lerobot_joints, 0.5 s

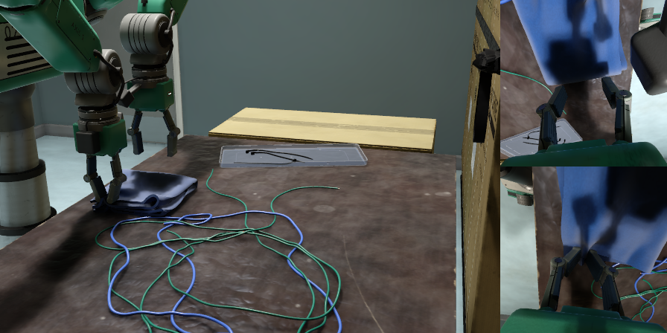R joints 115 27 47 132 -93 -53 9, 335 -169 31, 0 0 -100, 100 -3 0, 9. L joints 118 -3 58 106 -67 -52 7, 365 -35 77, 0 0 -100, -100 -6 0, 56. Torso joints 362. Base. Camera 858 -977 396, -29 90 -32, 95 30 -2
{"right_j1.pos": 114.9, "right_j2.pos": 27.2, "right_j3.pos": 46.9, "right_j4.pos": 132.0, "right_j5.pos": -93.4, "right_j6.pos": -52.9, "right_j7.pos": 9.2, "right_grip.pos": 8, "left_j1.pos": 118.3, "left_j2.pos": -3.0, "left_j3.pos": 57.6, "left_j4.pos": 106.5, "left_j5.pos": -66.9, "left_j6.pos": -52.4, "left_j7.pos": 6.9, "left_grip.pos": 48, "t1.pos": 362.0, "forward.pos": 0.0, "left.pos": 0.0, "turn_left.pos": 0.0}

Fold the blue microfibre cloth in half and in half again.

{"right_j1.pos": 113.9, "right_j2.pos": 25.8, "right_j3.pos": 48.0, "right_j4.pos": 132.3, "right_j5.pos": -94.1, "right_j6.pos": -53.4, "right_j7.pos": 11.5, "right_grip.pos": 4, "left_j1.pos": 118.3, "left_j2.pos": -3.0, "left_j3.pos": 57.6, "left_j4.pos": 106.5, "left_j5.pos": -66.9, "left_j6.pos": -52.4, "left_j7.pos": 6.9, "left_grip.pos": 48, "t1.pos": 362.4, "forward.pos": 0.1, "left.pos": 0.0, "turn_left.pos": 0.0}
